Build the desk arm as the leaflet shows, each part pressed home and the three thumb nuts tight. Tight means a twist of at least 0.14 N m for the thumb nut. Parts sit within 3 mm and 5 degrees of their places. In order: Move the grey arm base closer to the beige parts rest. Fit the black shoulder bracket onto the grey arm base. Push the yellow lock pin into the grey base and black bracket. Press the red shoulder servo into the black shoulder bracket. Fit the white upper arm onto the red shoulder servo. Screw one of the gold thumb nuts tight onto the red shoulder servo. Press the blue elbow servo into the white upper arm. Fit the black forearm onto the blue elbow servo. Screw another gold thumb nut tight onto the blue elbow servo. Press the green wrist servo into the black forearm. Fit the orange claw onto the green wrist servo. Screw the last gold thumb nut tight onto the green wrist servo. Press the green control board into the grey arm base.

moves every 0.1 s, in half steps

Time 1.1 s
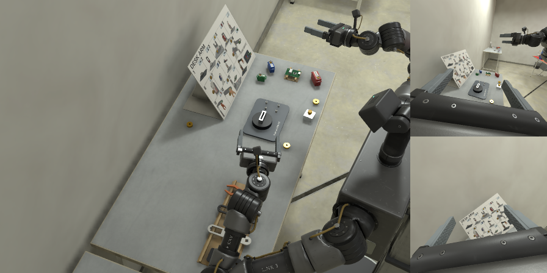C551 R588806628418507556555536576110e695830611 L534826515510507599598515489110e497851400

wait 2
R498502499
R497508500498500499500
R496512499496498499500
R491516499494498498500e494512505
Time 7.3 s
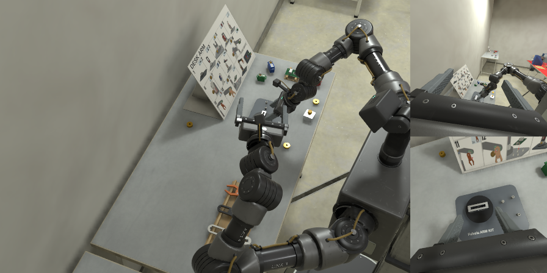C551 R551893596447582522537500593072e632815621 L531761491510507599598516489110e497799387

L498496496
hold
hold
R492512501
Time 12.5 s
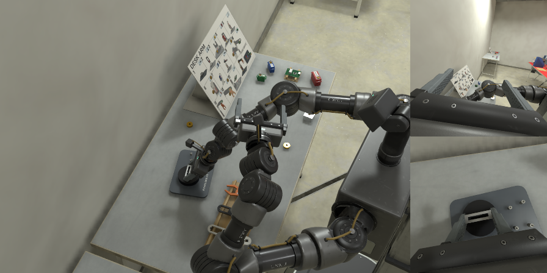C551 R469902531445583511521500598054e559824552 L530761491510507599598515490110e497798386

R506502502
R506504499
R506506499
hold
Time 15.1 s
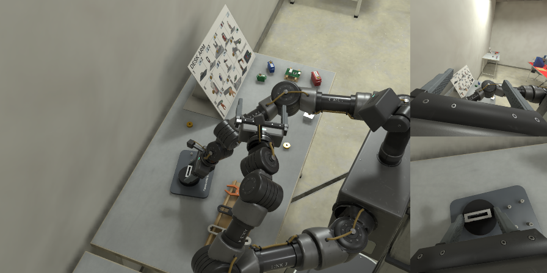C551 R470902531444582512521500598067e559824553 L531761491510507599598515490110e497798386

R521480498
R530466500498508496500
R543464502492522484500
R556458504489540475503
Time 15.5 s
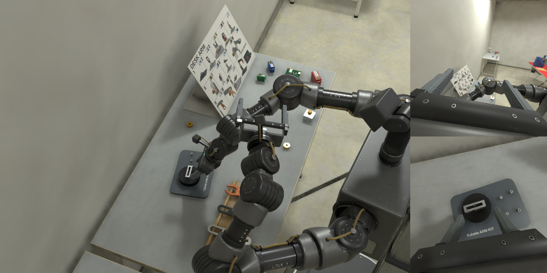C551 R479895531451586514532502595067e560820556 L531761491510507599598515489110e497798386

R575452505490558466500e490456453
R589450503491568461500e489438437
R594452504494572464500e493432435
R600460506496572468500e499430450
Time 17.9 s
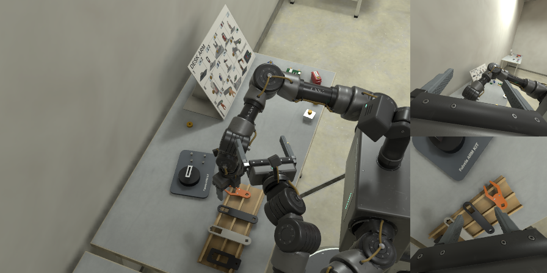C551 R507889496500600500573500568070e540797548 L527761456477507597596515522110e526798349

B500500577
B500500576
B500500574
B500500570
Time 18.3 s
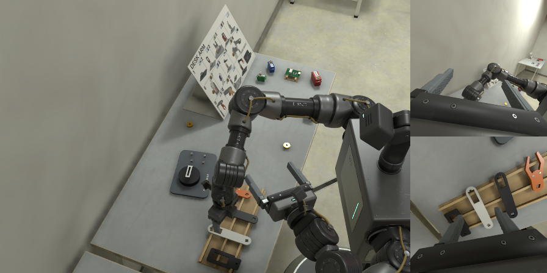C551 R503889466500600500556500583070e523798523 L532761432456507589589515543110e555798327

B500500564
B500500556
R500500503 B500500546
B500500537
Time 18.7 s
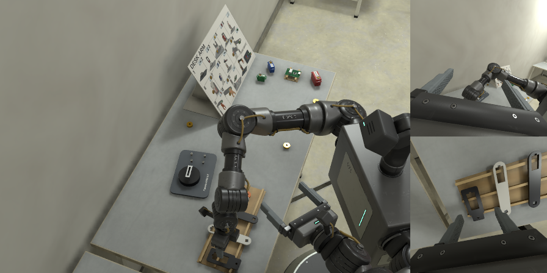C551 R504889447500600500543500590070e514798503 L538761417443507582582515556110e579798316

R499500504 L498498506 B500500527
B500500514
R499500504 L498500503
hold
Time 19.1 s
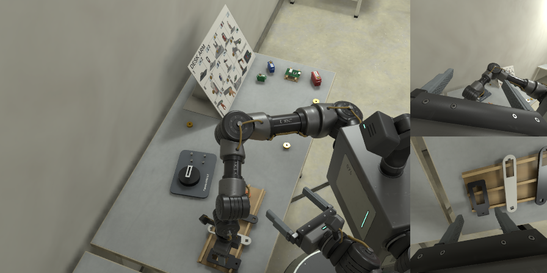C551 R505889441500600500538500593070e512798497 L540761413439507579579515560110e587798313

hold
hold
hold
R500510500
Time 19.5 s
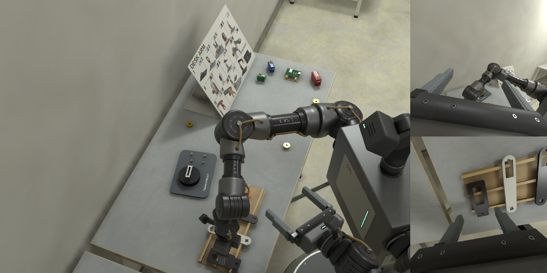C551 R505890441500600500538500593070e512798498 L540761413439507579579515560110e587798313

R500520503
R499526504500502500500
R499526504
R500518503
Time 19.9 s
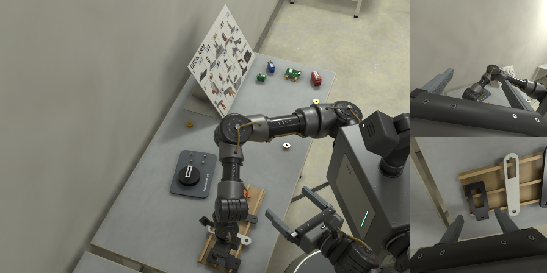C551 R504895442500600500539500592070e511801498 L540761413439507579579515560110e587798313

R500508500
hold
hold
hold
R500514503
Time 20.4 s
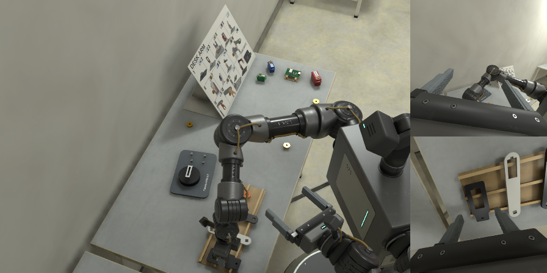C551 R504896442500600500539500592070e511802498 L540761413439507579579515560110e587798313

R499530504
R499546504
R500552503500498503500
R500544503
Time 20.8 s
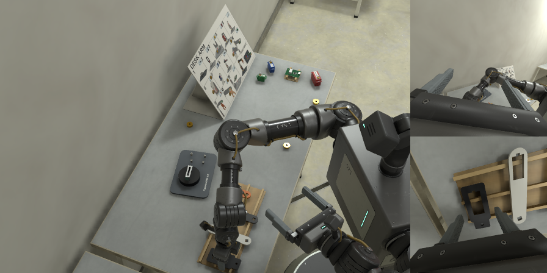C551 R504905443500600500538500592070e510808497 L540761413439507579579515560110e587798313

R500524500
R500510500
hold
hold
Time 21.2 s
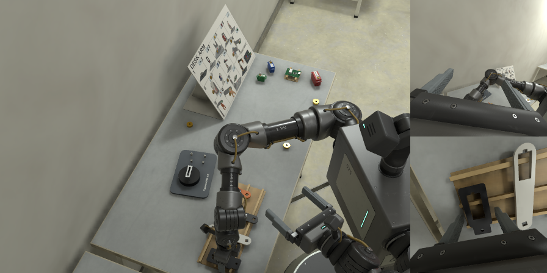C551 R504908443499600500538500593070e510811497 L540761413439507579579515560110e587798313

hold
R500500500500500500460
R500500500500500500460
R500500500500500500460
R500498500500500500460
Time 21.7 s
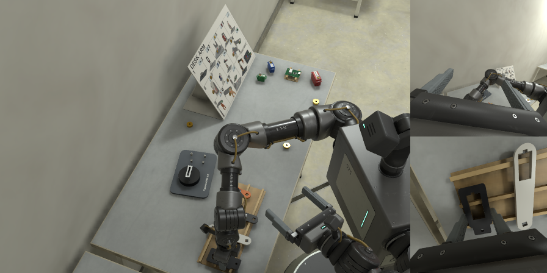C551 R504908443499600500538500593051e510811497 L540761413439507579579515560110e587798313

R500500500500500500490
R500500500500500500490
R502500501500500500490
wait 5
R500486500
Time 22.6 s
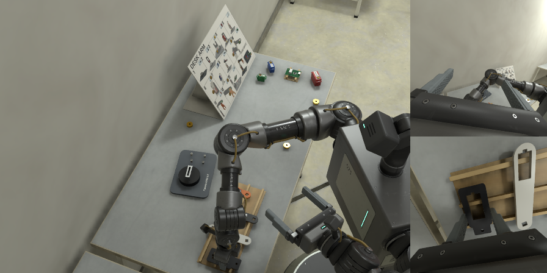C551 R504908443499600500538500593051e510811497 L540761413439507579579515560110e587798313

R500470500
R500454500
R500442500
R500426500e507444508
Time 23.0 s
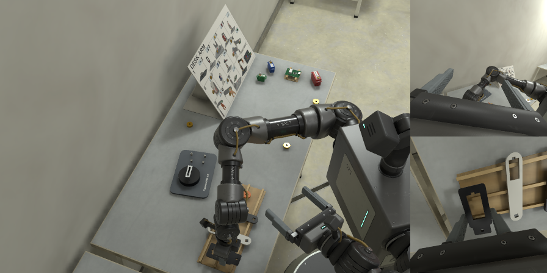C551 R504897443499600500538500593051e510805498 L540761413439507579579515560110e587798313

R500420500e509438511
R502430501
R502448501
R500474500
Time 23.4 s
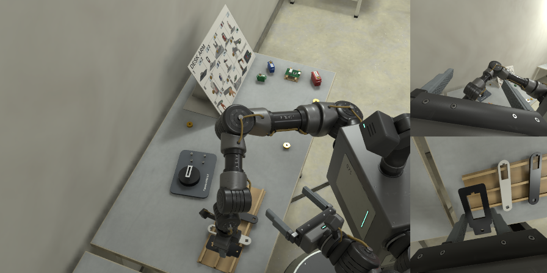C551 R504883443499600500538500592051e512794500 L540761413439507579579515560110e587798313

hold
R500500500
hold
B499500500
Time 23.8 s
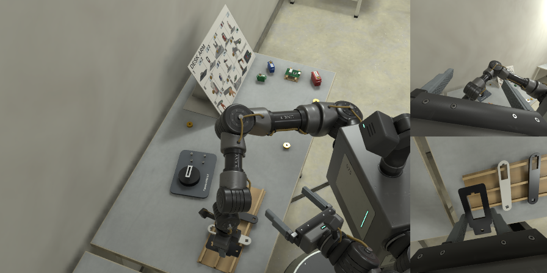C551 R504883443499600500538500592051e512793500 L540761413439507579579515560110e587798313

B490500500
B475500500
B463500500
R512492504499500502500 B459500501
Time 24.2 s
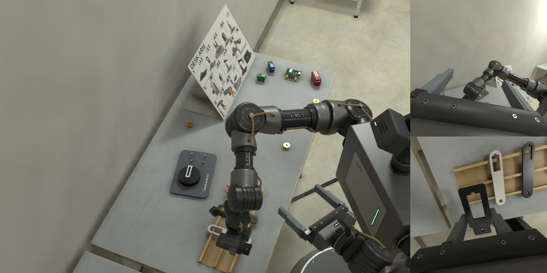C551 R513884445500600500538500592051e522793502 L547761415439507579579514560110e596798316

B463500501
B477500500
B492500497
B500500489
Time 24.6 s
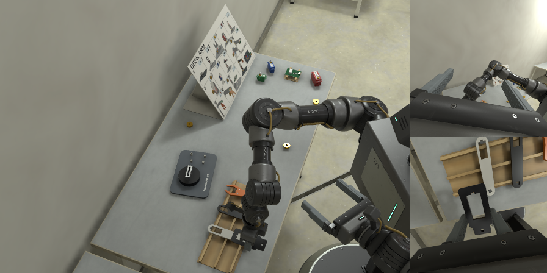C551 R525882448498600500538501592051e532793505 L561760418439507579579515560110e606798318

B501500477
B500500465
R505496506 L510496510 B500500454
L504498508 B500500444
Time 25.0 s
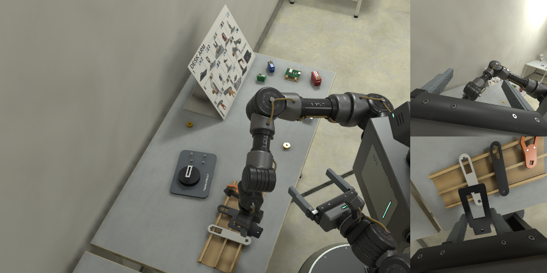C551 R523883460499600500547500588051e536793516 L555761427447507585584515552110e591798323

B500500436
R496502502 B500500430
B500500426
B500500425
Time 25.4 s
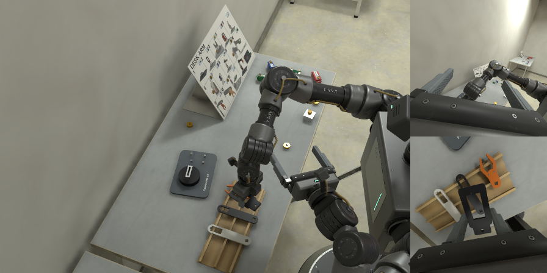C551 R524883488499600500564500576051e549793540 L548761448466507594593515533110e563798339

B500500425
B500500428
B500500433
B500500439
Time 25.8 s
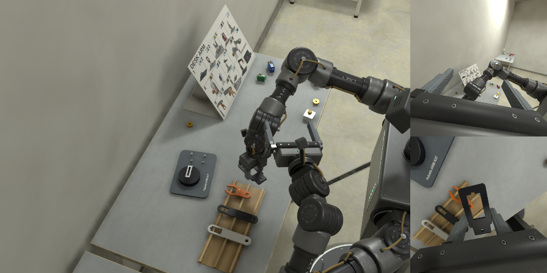C551 R531883516499600500580500560051e568793561 L547761472487507599598515512110e537798362

B500500448
B500500458
R500500497 B500500469
B500500482
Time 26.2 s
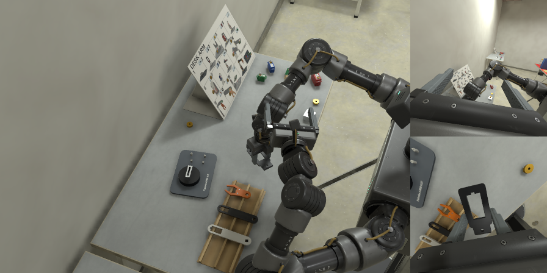C551 R540883532499600500587501549051e581793571 L549761487501507600599515498110e524798379

L499500494
R501498496
hold
hold
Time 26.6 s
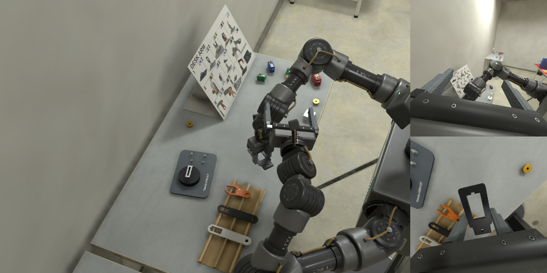C551 R540883532499600501588500548051e582793572 L549761487502507600599515497110e523798380

hold
hold
hold
hold
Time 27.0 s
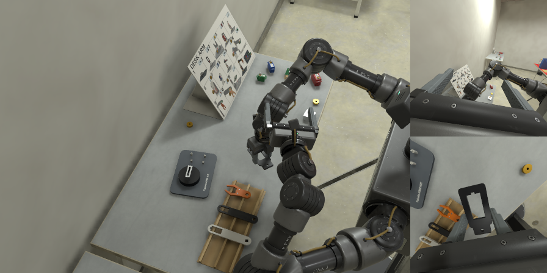C551 R540883532499600500587500548051e582793572 L549761487501507600599515498110e523798380

R477500501498482513500
R452500502498462530500
R430498501498446543500
R415492497501438553500
